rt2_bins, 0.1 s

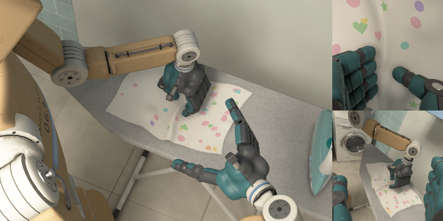R 461 -153 1205, -14 93 -34, 90 26 34, 156, tips 0 -96 181, 43 93 184, 14 93 184, -14 93 184, -43 93 184. L 541 153 904, 3 -2 -100, -70 71 -3, 30, tips 0 23 175, 43 -32 182, 14 -33 182, -14 -32 182, -43 -32 182. Camera 113 -587 2240, 23 46 -86, 92 -38 5

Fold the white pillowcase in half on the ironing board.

0 128 128 128 128 128 128 0 128 128 128 128 128 128 128 128 128 128 128 128 128 128 128 127 128 128 128 128 128 197 128 143 133 128 122 130 128 122 130 128 122 130 128 122 130
